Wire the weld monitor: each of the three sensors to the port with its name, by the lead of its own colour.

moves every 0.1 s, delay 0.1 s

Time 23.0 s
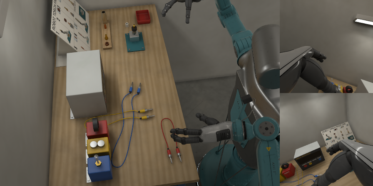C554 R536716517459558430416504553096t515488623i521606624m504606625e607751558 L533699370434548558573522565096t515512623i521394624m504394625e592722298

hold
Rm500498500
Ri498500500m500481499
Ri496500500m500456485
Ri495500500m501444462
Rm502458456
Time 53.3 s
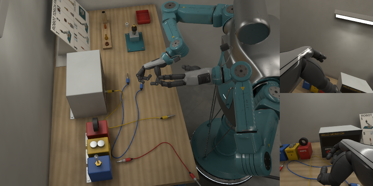C554 R505768462480568430402490518013t517527606i517567607m506543574e535747563 L526699422434548558573522565096t515512623i521394624m504394625e585722350

R531514489503467497500e507494518
R530517489503468495500e504490511
R528519489502470494500e500486503
R524519489502473493500e496483497
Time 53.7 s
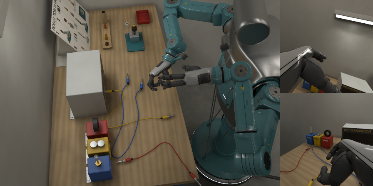C554 R520774457514572432405491471013t517527606i517567607m506543574e538745570 L526699422434548558573522565096t515512623i521394624m504394625e585722350

R517515492502479493500
R511509494501486495500
R506504497500493497500
R502502499
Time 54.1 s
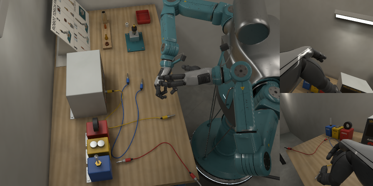C554 R529780454540571442418499443013t517527606i517567607m506543574e536739568 L526699422434548558573522565096t515512623i521394624m504394625e585722350

hold
hold
hold
B500503500
B500512500
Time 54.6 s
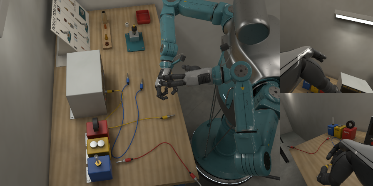C554 R530781454542570443419500441013t517527606i517567607m506543574e536738568 L526699422434548558573522565096t515512623i521394624m504394625e585722350

B499524500
B499536500
B499546500
B499553500
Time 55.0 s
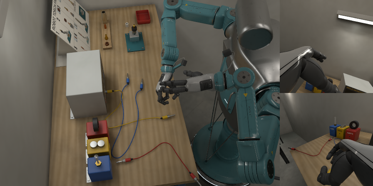C554 R531781445542570443419500441013t517527606i517567607m506543574e538738559 L527699413434548558573522565096t515512623i521394624m504394625e586722340

B499559500
B499562500
B499563500
B499562500
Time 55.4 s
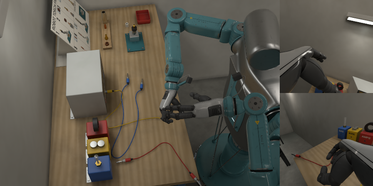C554 R534781419542570443419500441013t517527606i517567607m506543574e541738533 L531699387434548558573522565096t515512623i521394624m504394625e589722315

B499558500
B499551500
B499542500
B499532500
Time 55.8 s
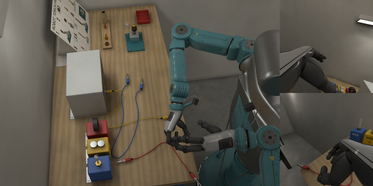C554 R538781393542571443419501441013t517527606i517567607m506543574e544738508 L534699361434547558573522565096t515512623i521394624m504394625e593722289

B499520500
B500508500
hold
hold
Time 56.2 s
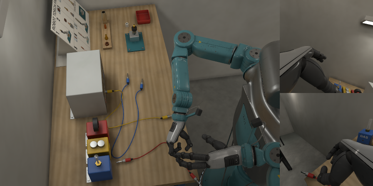C554 R539781383542571443419501441013t517527606i517567607m506543574e546738498 L536699351434547558573522565096t515512623i521394624m504394625e594722280

hold
hold
hold
hold
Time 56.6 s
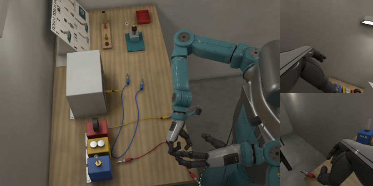C554 R539781384542570443419500441013t517527606i517567607m506543574e545738498 L535699352434548558573522565096t515512623i521394624m504394625e594722280

hold
hold
R500511501
R500523502
R501532502
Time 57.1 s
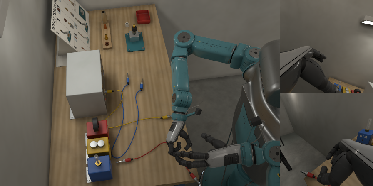C554 R539782384542570443419500441013t517527606i517567607m506543574e545739498 L535699352434548558573522565096t515512623i521394624m504394625e594722280

R501534502500499501500
R501530502
R500521501
R500511501
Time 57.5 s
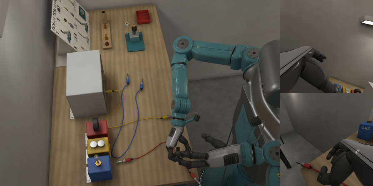C554 R539795385542571443420500440013t517527606i517567607m506543574e547748498 L535699352434548558573522565096t515512623i521394624m504394625e594722280

hold
hold
hold
R505501492504500502500
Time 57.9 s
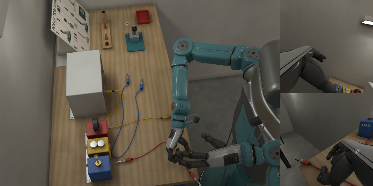C554 R539798385542571443420500441013t517527606i517567607m506543574e547750498 L535699352434548558573522565096t515512623i521394624m504394625e594722280

R511502483508501505500
R516502475510501508500e489506469
R517503473512501509500
R517503474512501508500
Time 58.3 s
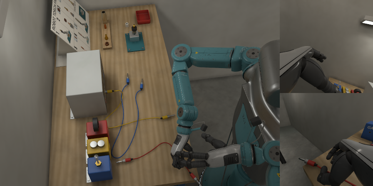C554 R544799378535580451419500441013t517527606i517567607m506543574e544752491 L535699352434548558573522565096t515512623i521394624m504394625e594722280

R515503476510502507500
R511504483507501506500
R507507490504500504500
R503510496502500502500
